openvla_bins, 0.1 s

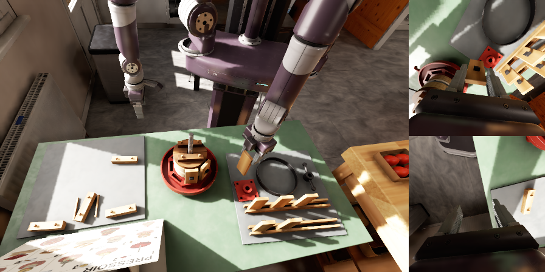R -270 -116 848, -9 60 79, 11 80 -59, 70. L 162 67 694, -8 60 80, 53 70 -48, 45. Base. Camera 760, 9 -60 -80

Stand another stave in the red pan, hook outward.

128 128 128 128 128 128 189 110 123 129 127 137 140 95 128 128 128
